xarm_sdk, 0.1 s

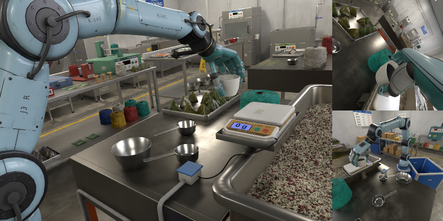R 784 512 247, 29 -9 -95, 60 79 11, 70, tips 18 9 148, 25 96 150, 5 98 149, -15 93 145, -33 94 130. Camera 532 -310 474, 4 94 -33, 99 -8 -12
arm.set_servo_cartesian([783.9, 511.5, 246.6, 173.6, 16.3, 140.7])
arm.set_gripper_position(523)
arm.move_thumb(18.3, 8.9, 148.1)
arm.move_index(24.9, 95.8, 149.7)
arm.move_middle(4.9, 98.0, 149.4)
arm.move_ring(-14.7, 93.1, 144.7)
arm.move_little(-33.0, 94.2, 130.0)

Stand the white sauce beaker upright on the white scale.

arm.set_servo_cartesian([821.1, 478.9, 250.3, 173.5, 16.5, 140.7])
arm.set_gripper_position(414)
arm.move_thumb(18.2, 13.0, 148.2)
arm.move_index(24.7, 93.0, 149.5)
arm.move_middle(5.0, 97.1, 149.2)
arm.move_ring(-14.6, 93.4, 144.7)
arm.move_little(-32.9, 94.8, 130.0)
